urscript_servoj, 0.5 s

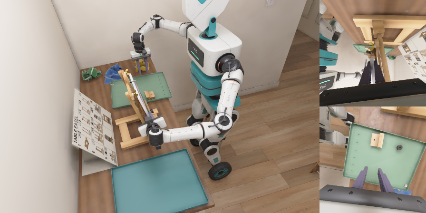R joints 92 60 -86 113 94 -95 -36, 416 -270 138, 0 0 -100, 100 -1 0, 39. L joints 61 51 -53 66 -45 90 -71, 512 211 189, -10 -92 -38, 98 -1 -22, 11. Torso joints 386. Base. Camera 649 1043 1042, -17 -70 -69, -95 31 -9
servoj([1.6128, 1.0442, -1.5023, 1.9752, 1.6343, -1.6570, -0.6218]) # right
rq_move(176) # right
servoj([1.0654, 0.8884, -0.9190, 1.1512, -0.7804, 1.5682, -1.2373]) # left
rq_move(232) # left
set_torso([0.386])
set_base([0.000, 0.000, 0.0000])

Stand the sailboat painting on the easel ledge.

servoj([1.0504, 0.8837, -0.9196, 1.1382, -0.7814, 1.5676, -1.2594]) # left
rq_move(239) # left
set_base([0.000, 0.000, 0.0002])
